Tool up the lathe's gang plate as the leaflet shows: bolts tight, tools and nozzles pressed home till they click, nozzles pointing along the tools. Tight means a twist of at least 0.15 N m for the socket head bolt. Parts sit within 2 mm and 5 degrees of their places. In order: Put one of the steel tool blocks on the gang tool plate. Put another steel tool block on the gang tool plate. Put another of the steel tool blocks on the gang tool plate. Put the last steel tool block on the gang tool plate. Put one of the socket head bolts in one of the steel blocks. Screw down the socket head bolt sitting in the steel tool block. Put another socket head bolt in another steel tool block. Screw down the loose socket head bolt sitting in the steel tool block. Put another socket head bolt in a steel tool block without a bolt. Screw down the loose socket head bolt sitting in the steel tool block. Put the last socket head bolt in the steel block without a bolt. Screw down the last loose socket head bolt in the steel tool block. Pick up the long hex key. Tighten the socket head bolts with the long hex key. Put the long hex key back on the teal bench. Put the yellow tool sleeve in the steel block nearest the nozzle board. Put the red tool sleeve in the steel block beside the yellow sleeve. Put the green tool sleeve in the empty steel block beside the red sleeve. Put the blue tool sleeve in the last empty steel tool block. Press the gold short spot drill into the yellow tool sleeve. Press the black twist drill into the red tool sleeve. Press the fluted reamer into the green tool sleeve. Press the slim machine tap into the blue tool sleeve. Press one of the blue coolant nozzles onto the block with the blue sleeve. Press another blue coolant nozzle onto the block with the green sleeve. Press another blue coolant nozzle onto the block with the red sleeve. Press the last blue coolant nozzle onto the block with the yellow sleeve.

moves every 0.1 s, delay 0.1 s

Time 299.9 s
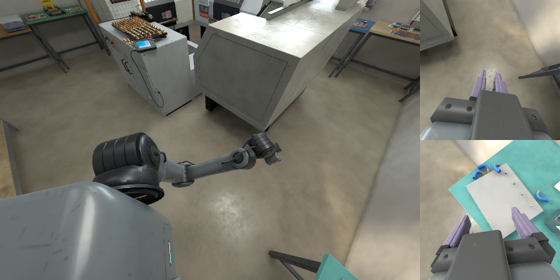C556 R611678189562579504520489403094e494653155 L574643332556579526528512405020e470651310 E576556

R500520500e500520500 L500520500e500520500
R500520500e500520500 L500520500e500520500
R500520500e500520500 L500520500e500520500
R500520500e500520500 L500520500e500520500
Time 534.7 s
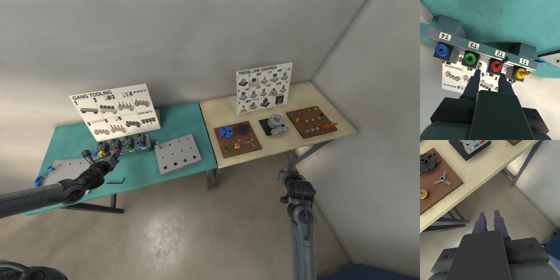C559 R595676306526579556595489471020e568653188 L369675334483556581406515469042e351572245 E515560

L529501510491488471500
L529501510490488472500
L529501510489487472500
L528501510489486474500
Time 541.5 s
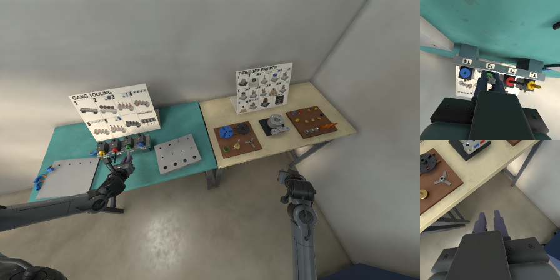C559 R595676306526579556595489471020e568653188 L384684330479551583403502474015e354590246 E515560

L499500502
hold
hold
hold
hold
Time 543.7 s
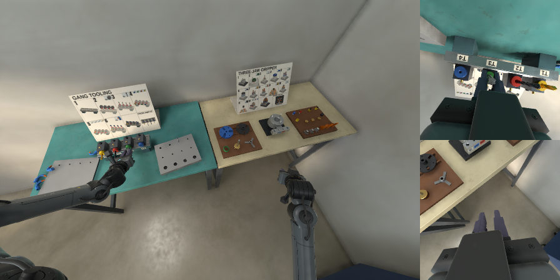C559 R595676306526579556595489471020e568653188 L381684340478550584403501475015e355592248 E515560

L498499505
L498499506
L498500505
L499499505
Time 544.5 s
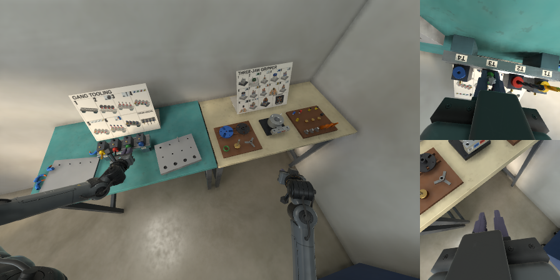C560 R600676305526579556595489471020e573652187 L386683340478550584403501475015e360591247 E515560

hold
hold
L500500500
hold
hold
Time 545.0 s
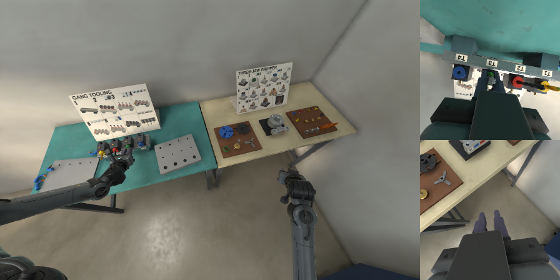C559 R595676306526579556595489471020e568653188 L381684341478550584403501475015e355592248 E515560

hold
L500500500500500500515
hold
hold
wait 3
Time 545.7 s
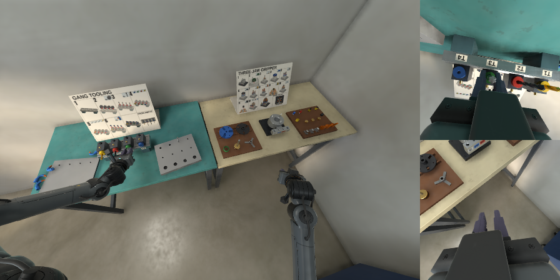C559 R595676306526579556595489471020e568653188 L381684341478550584403501475027e355592248 E515560

L500499500
L500492499
L501481497501500500506
L509477497499498494500
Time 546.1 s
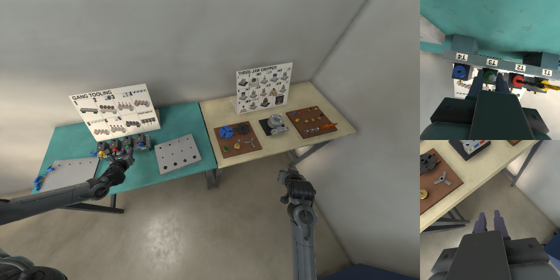C559 R595676306526579556595489471020e568653188 L381683341478550584403501475030e355591248 E515560

L519480500496495485500
L527488506494492478500
L531498510493490474500
L532503512492490472500
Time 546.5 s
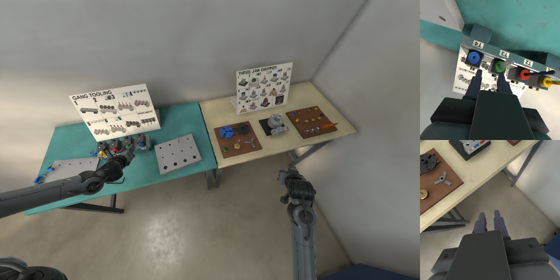C559 R595676306526579556595489471020e568653188 L388675341484558580407519467036e353582248 E515560

L532504513491489472500
L532503513490488473500
L533503512489487474500
L531503511489487476500
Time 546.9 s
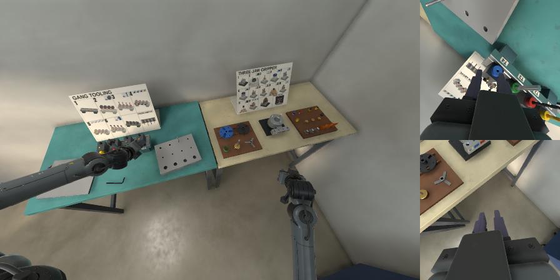C559 R595676306526579556595489471020e568653188 L403676347498571570429548449036e355586252 E515560

L529503511489488478500
L525502509490489482500
L520501508491491485500
L522502508489489484500
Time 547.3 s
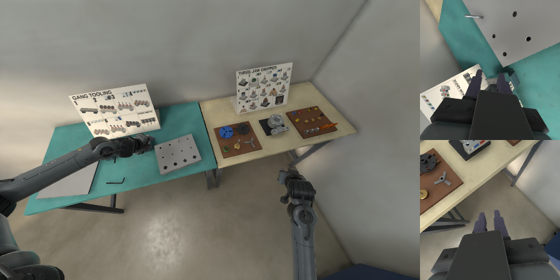C559 R595676306526579556595489471020e568653188 L416677352512580559459558429036e360594257 E515560

L528503511486486482500
L532502512484485481500
L533502512483484481500
L532502512482483482500
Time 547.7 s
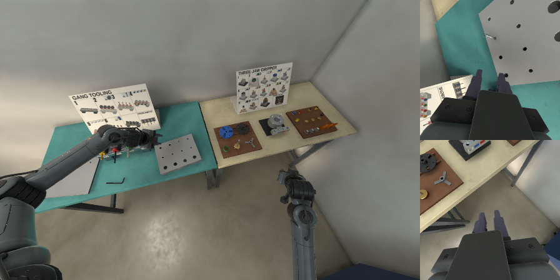C559 R595676306526579556595489471020e568653188 L428678356524586545489549413036e368603265 E515560

L532502512481483483500
L532501512480483484500
L532501512480483485500
L525504509485488488500
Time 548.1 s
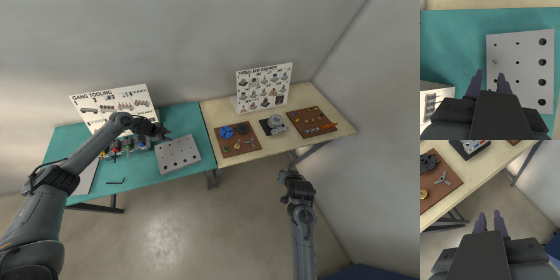C559 R595676306526579556595489471020e568653188 L442679361538588528524520405036e383610277 E515560

L514509505492493493500
L505510501496497497500
L502506501498499499500
L501502501
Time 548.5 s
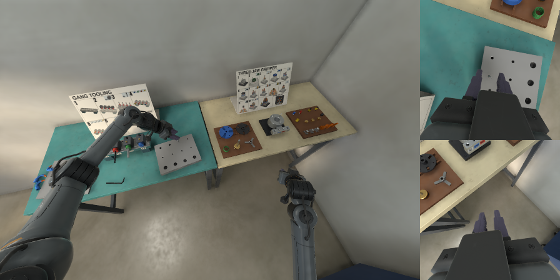C559 R595676306526579556595489471020e568653188 L449682364546587519537501407036e393612283 E515560

hold
hold
hold
hold
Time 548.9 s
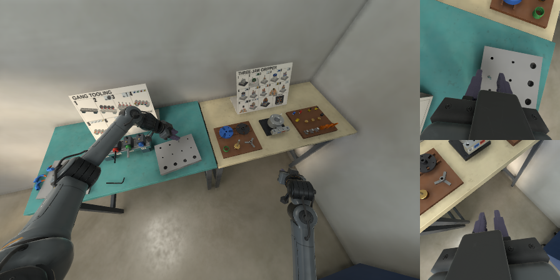C559 R595676306526579556595489471020e568653188 L450682364546587519537500407036e393612283 E515560

L500508499500499500486
L499516498
L499519497
L500517499
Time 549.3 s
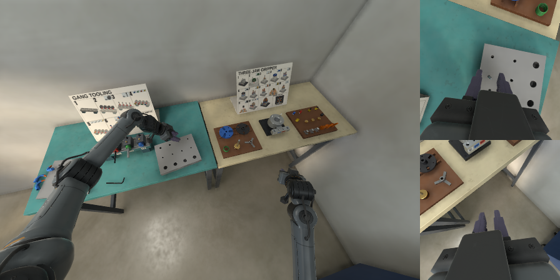C559 R595676306526579556595489471020e568653188 L449687364546587519538500408032e394613282 E515560

L500515500
L500513500
L500509500
hold
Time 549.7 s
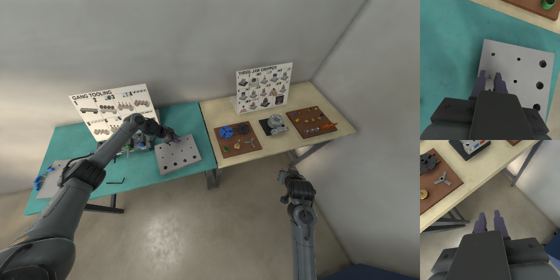C559 R595676306526579556595489471020e568653188 L449693363546587519538500408022e396615282 E515560

L500500501
L500500500500500500478
hold
hold
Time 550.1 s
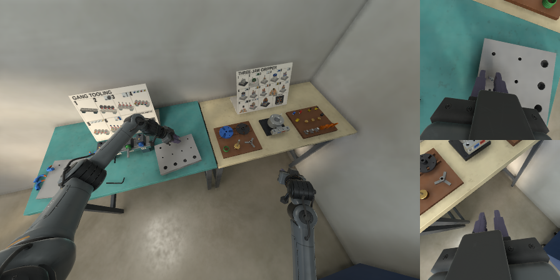C559 R595676306526579556595489471020e568653188 L449694364546587519538500408022e396615282 E515560

hold
hold
hold
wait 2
L500488500
